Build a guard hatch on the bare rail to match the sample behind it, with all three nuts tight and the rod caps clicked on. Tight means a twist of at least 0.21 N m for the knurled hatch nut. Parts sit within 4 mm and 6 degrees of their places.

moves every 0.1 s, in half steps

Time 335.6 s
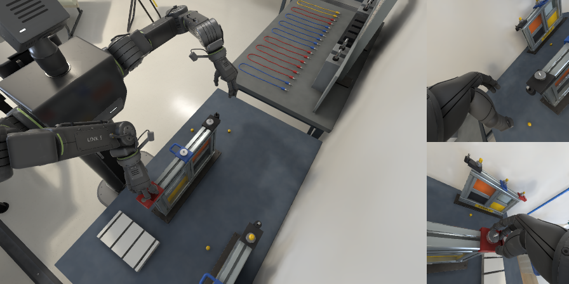C560 R452677312501600500543500409020t501534603i530566607m503566609r492534555l482533550e408582289 L512660402500600500427500568062t513498604i520424605m505423605r492467556l482467550e464642481

Rt506485501i492495498m500509497
Rt508481502i490498497m501513496
Rt508480501i487501497m502517495
Rt506487501i490499497m501517497
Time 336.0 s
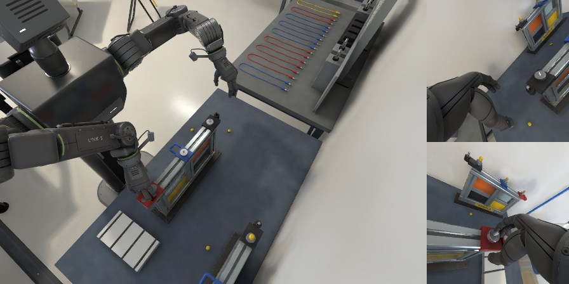C560 R452678312500600501542501409045t510514604i520571604m506570604r492534555l482533550e408583289 L512660402500600500427500568062t513498604i520424605m505423605r492467556l482467550e464642481

R493498498i493497498m500517498
Rt502497500i496496499m499515499
Ri498496500
R496498495i500496501m498511500
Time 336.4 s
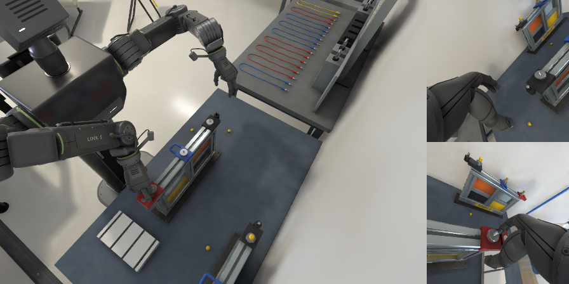C560 R452678312500600500542500409052t512509604i515570603m507577603r492534555l482533550e408583289 L512660402500600500427500568062t513498604i520424605m505423605r492467556l482467550e464642481

R496480495m498510501
R501462496502500499500i501497501m498507501
R515450496500492500500i502498501m500493502
R535452492498482501500i503501501m500488502
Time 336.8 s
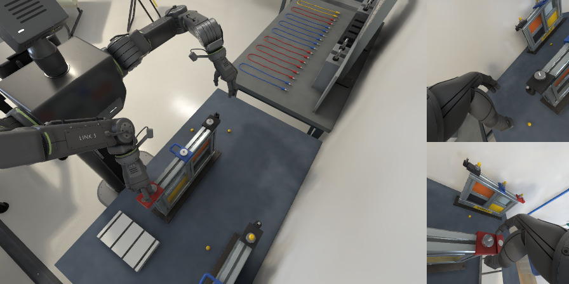C560 R453671311500600501544501410054t512509604i517567605m505583604r492534555l482533550e404581288 L512660402500600500427500568062t513498604i520424605m505423605r492467556l482467550e464642481

R565474482498466499500i503502501m501488501
R590500466499454498500i503502500m500491500e506526471
R603528446502448499500m500493500e518552451
R601548430502448499500i501501500e517592420
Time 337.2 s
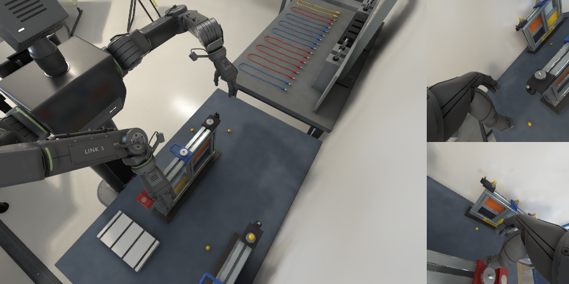C560 R470672305499600501567501426049t512509604i520569605m505571605r492534555l482533550e405584283 L512660402500600500427500568062t513498604i520424605m505423605r492467556l482467550e464642481

R586568414502454501500e507628398
R567584404502460501500e499634407
R552598404502462501500e493630425
R547608414502462499500e494622443
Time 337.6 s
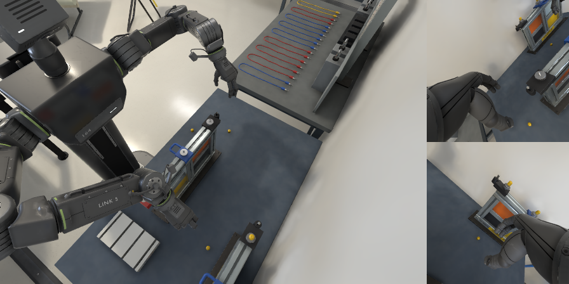C560 R483687289496600502584505446048t512509604i520570605m505570605r492534555l482533550e405606267 L512660402500600500427500568062t513498604i520424605m505423605r492467556l482467550e464642481

R543618425499458498500e501620460
R542626436499456496500
R543630444499456496500e514608490
R541632453498456494500e523606502
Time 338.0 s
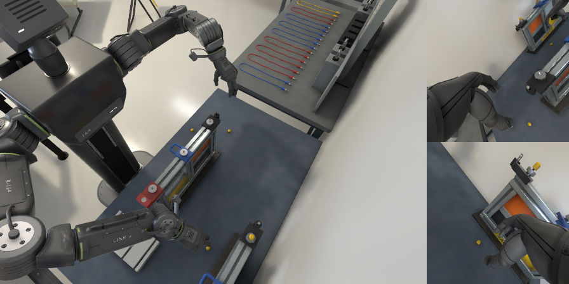C560 R491709277496600501595504470048t512509604i520570605m505570605r492534555l482533550e407626262 L512660402500600500427500568062t513498604i520424605m505423605r492467556l482467550e464642481

R537630461500458494500e529602515
R531624470500464494500e529602523
R519604480498476494500e521588523
R509578489498486494500
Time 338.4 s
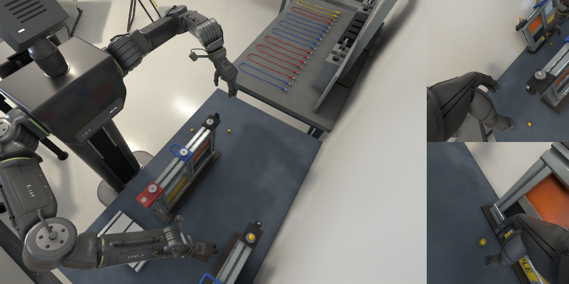C560 R497728273497600501599503489048t512509604i520570605m505570605r492534555l482533550e412643265 L512660402500600500427500568062t513498604i520424605m505423605r492467556l482467550e464642481

R503544495
R500520500
hold
hold
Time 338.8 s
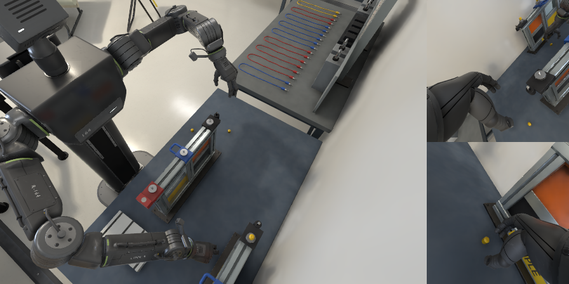C560 R497734272499600500600501492048t512509604i520570605m505570605r492534555l482533550e413648267 L512660402500600500427500568062t513498604i520424605m505423605r492467556l482467550e464642481

hold
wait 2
R504506505500498500500t500506500i500494500m500495500
R511512509t500511500i500489500m500489500
R516520512t500506500i500497500m500497500
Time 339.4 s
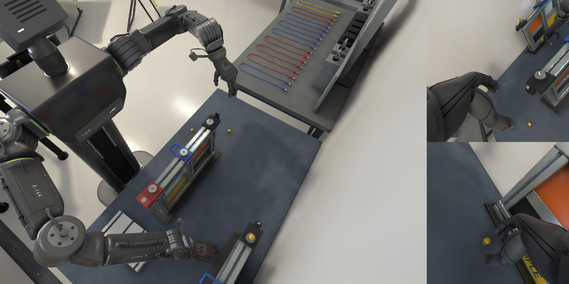C560 R498735273499600500600501493039t512513604i520565605m505565605r492534555l482533550e414649268 L512660402500600500427500568062t513498604i520424605m505423605r492467556l482467550e464642481

R516522512499498498500t502520496i499491499m500491498r500500498l500500498
R508530508t500501500i500497500m500497500r500500501l500499500
R503530503t500500501i500497500m500498500r500500501
R498524501t501511497i499492498m500493498r500500499l501500500
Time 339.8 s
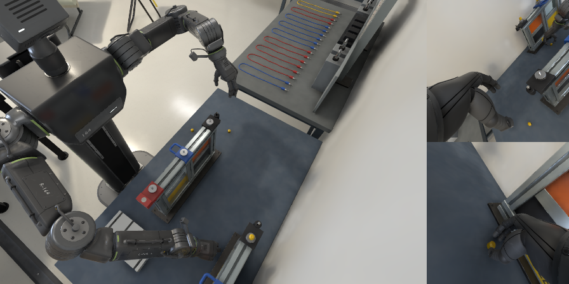C560 R501741274499600500600501494025t513522604i520559605m505559605r492534555l482532550e417654271 L512660402500600500427500568062t513498604i520424605m505423605r492467556l482467550e464642481

Rt500499500i500499500m500499500r499500500l500501500
Rt501509498i500495499m500495499r500500499
Rt499492502i501504501m500503502r500500501l500500501
hold
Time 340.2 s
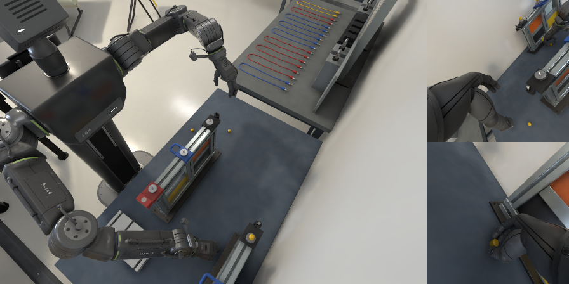C560 R501742274500600500600500494016t513527603i520555604m505556604r491534555l482533550e417655272 L512660402500600500427500568062t513498604i520424605m505423605r492467556l482467550e464642481

Ri500503501
hold
hold
R498496499
hold
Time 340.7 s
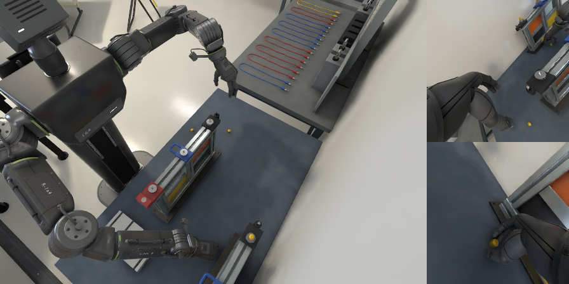C560 R501742274500600500600500494025t512520605i520558605m505558605r492534556l482533550e417655272 L512660402500600500427500568062t513498604i520424605m505423605r492467556l482467550e464642481

hold
R496498501
hold
hold
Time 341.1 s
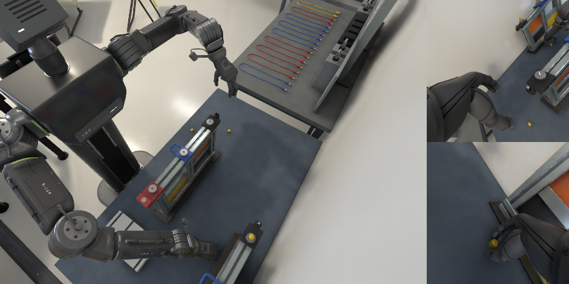C560 R501742274500600500600500493025t512520605i520558605m505558605r492534556l482533550e417655272 L512660402500600500427500568062t513498604i520424605m505423605r492467556l482467550e464642481

Rt500506500i500495500m500495500
hold
Rt500506500i500495500m500494500
Rt500505500i500494500m500494500
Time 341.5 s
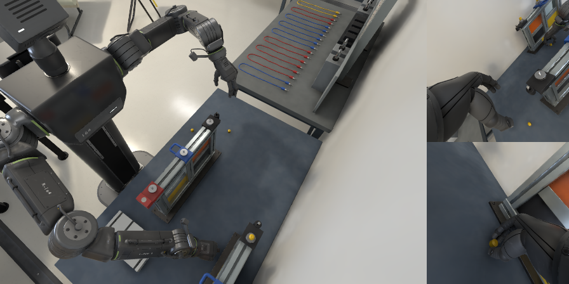C560 R501742274500600500600500493015t513526605i520553605m505554606r492534556l482533550e417655272 L512660402500600500427500568062t513498604i520424605m505423605r492467556l482467550e464642481

Rt500505500i500495500m500494500
Rt500505500i500494500m500494500
Rt500502499i500498499m500499499
Rt501507498i499497499m500498498r500500499l500500499
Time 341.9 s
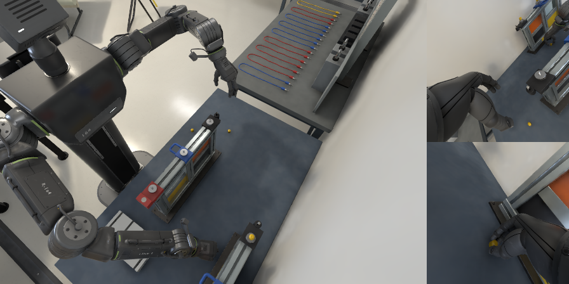C560 R501742274500600500600500493010t512527605i520549606m505549606r492534556l482533550e417655272 L512660402500600500427500568062t513498604i520424605m505423605r492467556l482467550e464642481

R496490501r500500497l500500498
R496472501t501508498i499496499m500496499
R491446505502502499500l501500498e492458479
R480420510502506499500r500500498l501500498
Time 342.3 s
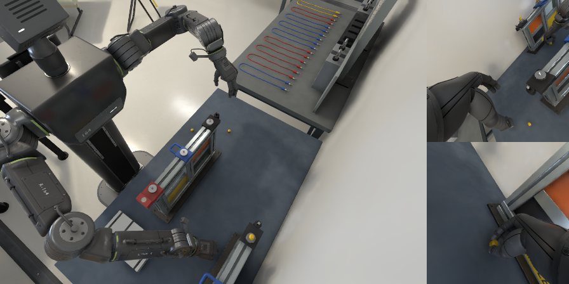C560 R501738274500600500600500493009t513528605i520549606m505549606r492534553l482533548e416651270 L512660402500600500427500568062t513498604i520424605m505423605r492467556l482467550e464642481

R468396517500512500500
R456380527501518502500
R449370533501522502500
R444370537501524502500r500501499l500501499e454422469
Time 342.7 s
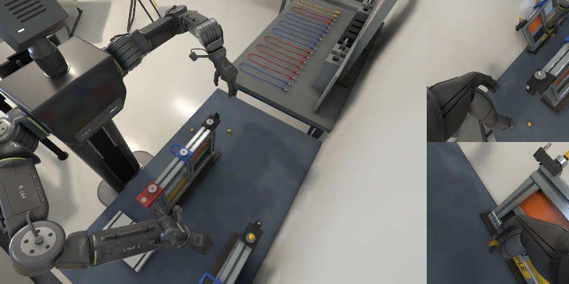C560 R496721278500600500599500485009t513528605i520549606m505549606r492534552l483533547e408638262 L512660402500600500427500568062t513498604i520424605m505423605r492467556l482467550e464642481

R442372539500524500500e454424476
R441374542501526502500e458426483
R440374544501528502500e464428491
R438374546501530502500e470428498
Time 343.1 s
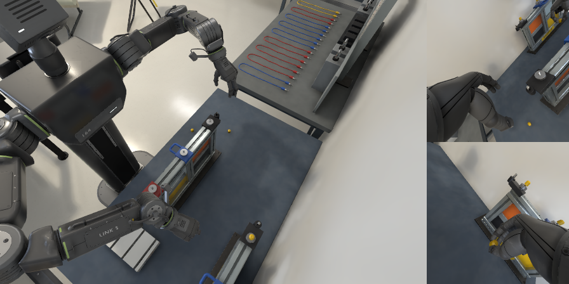C560 R484695286500600500595500468009t513528605i520549606m505549606r492534551l482534546e399625258 L512660402500600500427500568062t513498604i520424605m505423605r492467556l482467550e464642481

R438378553501534502500e481432505
R438382561501538502500e493418519
R433394571501542504500e503388541
R423408580501544504500e508360566
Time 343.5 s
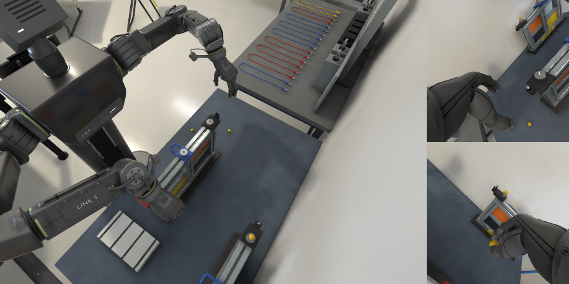C560 R474674296501600500585500447009t513528605i520549606m505549606r492534551l482534546e397610261 L512660402500600500427500568062t513498604i520424605m505423605r492467556l482467550e464642481

R415432576501544504500e504358580
R413460566499540502500e500378581
R424490546499530502500e499410571
R445514528501520502500e507442556
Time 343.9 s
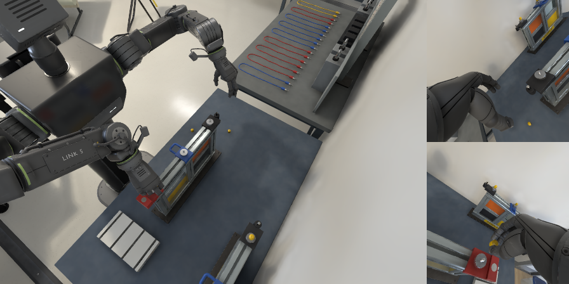C560 R459665309501600500570500428009t513528605i520549606m505549606r492534551l482534546e397588274 L512660402500600500427500568062t513498604i520424605m505423605r492467556l482467550e464642481

R468522513501510504500e511466539
R485516504
hold
hold
